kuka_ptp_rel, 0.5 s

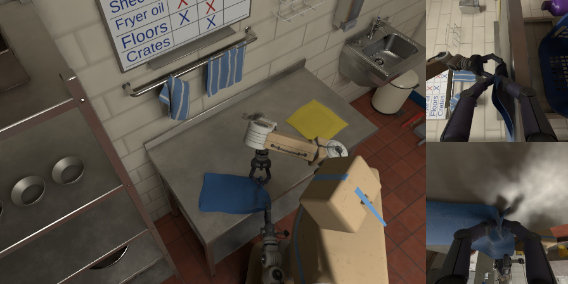R joints 108 -5 131 122 70 7 -26, 271 -296 894, -6 42 -91, -99 -14 0, 2, tips 0 -6 143, 0 12 143. L joints 15 11 -76 94 -4 5 16, 224 -176 912, 19 -98 0, 0 0 -100, 0, tips 0 7 147, 0 -9 149. Torso joints 525. Camera 298 440 2299, 14 -55 -83, -98 -20 -3

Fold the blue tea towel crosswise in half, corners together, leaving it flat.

R: PTP_REL {A1 0.55, A2 -0.20, A3 -0.32, A4 0.43, A5 0.15, A6 0.43, A7 -0.07}
R: GRIP(0.0)
R: SET_thumb({thumb_x 0.0, thumb_y 7.7, thumb_z -5.7})
R: SET_index({index_x 0.0, index_y -9.3, index_z -7.6})
L: PTP_REL {A1 -0.10, A2 -0.05, A3 -0.05, A4 0.10, A5 0.06, A6 -0.12, A7 -0.10}
